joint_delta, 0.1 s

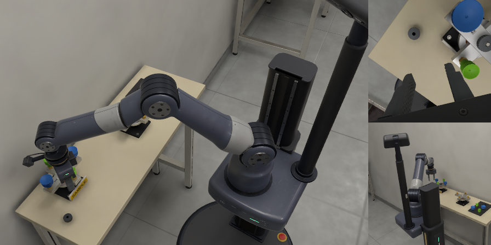R joints 52 56 51 0 73 -27, 429 -467 1016, 0 1 -100, -42 -91 -1, 46. Torso joints 583. Base. Camera 801 222 2062, -56 -37 -74, -55 84 0

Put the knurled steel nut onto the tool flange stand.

R468549443499509407500 B500500500
